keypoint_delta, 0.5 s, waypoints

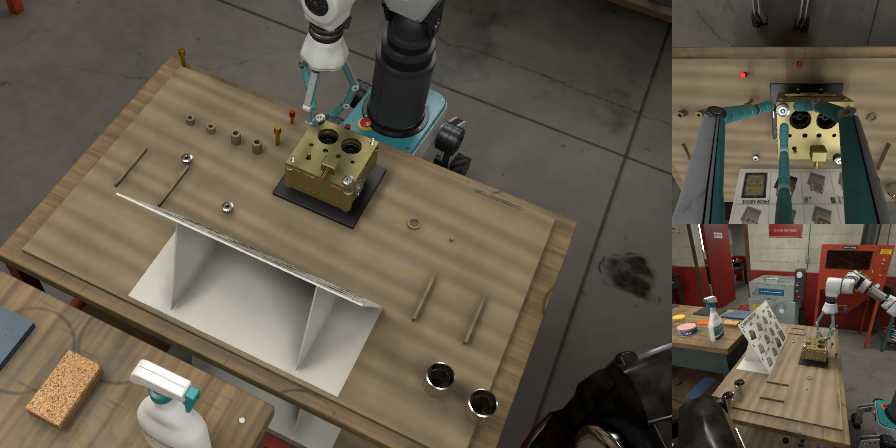R 43 1110 1011, 0 100 0, 56 0 -83, 34, tips 0 -24 200, 20 11 199, -20 12 200. Base. Camera 1250, 5 83 56, 100 -7 0

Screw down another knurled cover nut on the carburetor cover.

R493510498498501503503501496t500499500i502501500m499501500 B500500500
